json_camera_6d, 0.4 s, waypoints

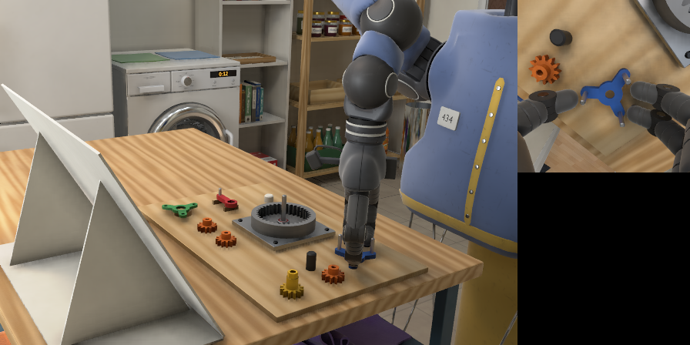R 152 120 1000, -3 95 31, 22 -29 93, 56, tips 0 -40 165, 15 39 167, -15 39 167. Camera 450, 3 -95 -31
{"arm": {"position": [0.152, 0.120, 1.000], "rotation": [-0.976, -0.094, 0.196, 0.215, -0.294, 0.931], "gripper": 0.056, "thumb": [0.000, -0.040, 0.165], "index": [0.015, 0.039, 0.167], "middle": [-0.015, 0.039, 0.167]}}

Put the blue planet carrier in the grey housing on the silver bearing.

{"arm": {"position": [0.152, 0.120, 1.000], "rotation": [-0.976, -0.094, 0.195, 0.214, -0.293, 0.932], "gripper": 0.046, "thumb": [0.000, -0.034, 0.162], "index": [0.015, 0.038, 0.167], "middle": [-0.015, 0.038, 0.167]}}
